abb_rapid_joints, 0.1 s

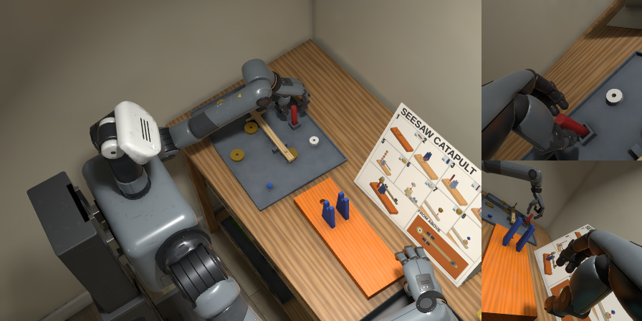R joints 7 49 19 89 110 -87 -66, 520 -390 152, 21 45 -87, 37 79 50, 49, tips 17 14 124, 27 80 125, 6 80 124, -16 81 121. L joints 18 21 -10 106 19 -81 11, 608 229 96, 0 0 -100, -98 18 0, 34, tips 17 -22 124, 26 -72 125, 6 -72 125, -13 -40 66. Torso joints 635. Camera -1 -751 1562, 21 52 -83, 85 -52 -11
T_ROB_R: MoveAbsJ [7.0,49.1,19.5,89.0,109.7,-87.1,-66.1], vmax, fine, tool0;
T_ROB_R: g_MoveTo 49.4;
T_ROB_R: Set_thumb [16.9,13.8,123.8];
T_ROB_R: Set_index [26.5,79.7,124.9];
T_ROB_R: Set_middle [5.6,79.7,124.5];
T_ROB_R: Set_ring [-15.6,80.7,121.2];
T_ROB_L: MoveAbsJ [17.8,20.6,-10.0,106.1,19.2,-81.4,10.9], vmax, fine, tool0;
T_ROB_L: g_MoveTo 33.8;
T_ROB_L: Set_thumb [16.7,-22.0,124.0];
T_ROB_L: Set_index [25.8,-72.2,124.9];
T_ROB_L: Set_middle [5.6,-72.3,125.1];
T_ROB_L: Set_ring [-13.1,-40.0,66.3];
Set_torso [635.0];

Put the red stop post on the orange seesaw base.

T_ROB_R: g_MoveTo 49.8;
T_ROB_R: Set_thumb [17.0,13.5,123.8];
T_ROB_R: Set_index [26.6,79.4,124.9];
T_ROB_R: Set_middle [5.6,79.6,124.7];
T_ROB_R: Set_ring [-16.0,80.7,121.2];
T_ROB_L: MoveAbsJ [17.8,20.5,-10.0,106.0,19.1,-81.3,10.9], vmax, fine, tool0;
T_ROB_L: g_MoveTo 27.1;
T_ROB_L: Set_thumb [16.7,-28.0,124.0];
T_ROB_L: Set_index [25.8,-68.2,124.9];
T_ROB_L: Set_middle [5.6,-68.3,125.1];
T_ROB_L: Set_ring [-13.3,-40.0,66.0];
